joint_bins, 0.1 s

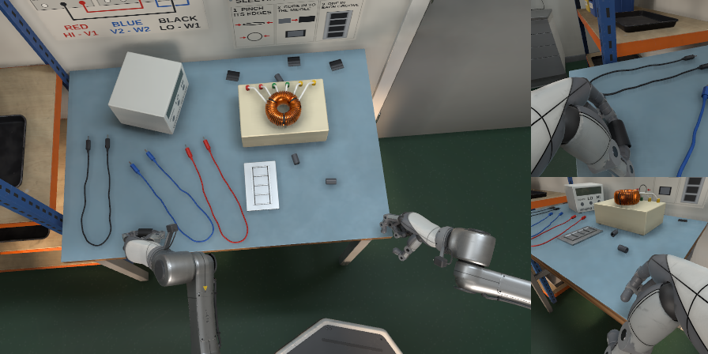R joints 39 45 -75 121 36 -35 65, 457 20 32, -34 47 -82, 81 58 0, 27, tips 15 21 122, 17 81 123, 7 47 80, -11 43 71. L joints -17 21 21 112 -11 -72 99, 375 662 8, 52 10 -85, 20 -98 0, 13, tips 16 -30 122, 18 -71 123, 7 -47 77, -11 -44 68. Torso joints 751. Base. Camera 165 269 1382, 29 7 -95, 18 -98 -2

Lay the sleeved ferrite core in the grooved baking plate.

128 128 128 128 128 128 128 65 128 128 128 128 128 128 128 128 128 128 128 128 128 128 128 129 128 127 128 28 128 128 128 128 128 128 128 128 128 128 128 128 128 128 128 128
